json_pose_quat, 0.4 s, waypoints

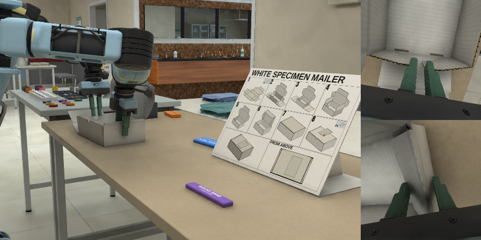R 468 -81 52, 0 20 -98, 0 -98 -20, 39. L 473 152 78, -4 -24 -97, -100 9 2, 14. Base. Camera -137 -1355 331, 54 82 -17, 83 -55 0
{"right": {"position": [0.468, -0.081, 0.052], "rotation": [0.098, -0.995, 0.002, 0.000], "gripper": 0.039}, "left": {"position": [0.473, 0.152, 0.078], "rotation": [0.095, 0.672, -0.731, 0.076], "gripper": 0.014}, "base": [0.000, 0.000, 0.000]}

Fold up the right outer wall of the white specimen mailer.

{"right": {"position": [0.468, -0.084, 0.041], "rotation": [0.044, -0.999, 0.002, 0.002], "gripper": 0.023}, "left": {"position": [0.473, 0.152, 0.074], "rotation": [0.096, 0.672, -0.730, 0.075], "gripper": 0.015}}
